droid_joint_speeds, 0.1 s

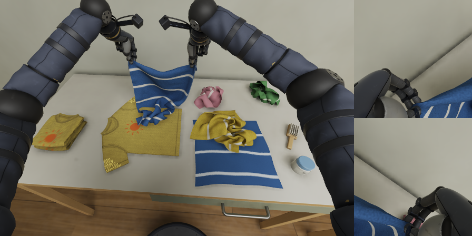R joints 88 16 -70 74 50 -89 57, 680 -62 245, 1 0 -100, 99 -11 1, 0, tips 18 43 122, 23 58 125, 5 55 124, -10 43 56, -22 42 51. L joints 81 28 -54 72 53 -83 28, 706 184 246, 0 0 -100, -99 11 0, 0, tips 16 -44 122, 23 -59 125, 6 -57 123, -10 -43 56, -22 -42 51. Torso joints 685. Base. Head 0 49. Camera 128 0 554, 66 0 -75, 0 -100 0

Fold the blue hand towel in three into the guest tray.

[0.07, 0.00, 0.05, 0.01, 0.04, -0.09, -0.02, 1.00, 0.000, 0.000, 0.000, 0.000, 0.000, 0.000, 0.000, 0.000, 0.000, 0.000, 0.000, 0.000, 0.000, 0.000, 0.000, 0.07, 0.04, -0.01, 0.10, 0.06, -0.10, 0.05, 1.00, 0.000, 0.000, 0.000, 0.000, 0.000, 0.000, 0.000, 0.000, 0.000, 0.000, 0.000, 0.000, 0.000, 0.000, 0.000, 0.002, 0.000, 0.000, 0.00, 0.00, 0.00]
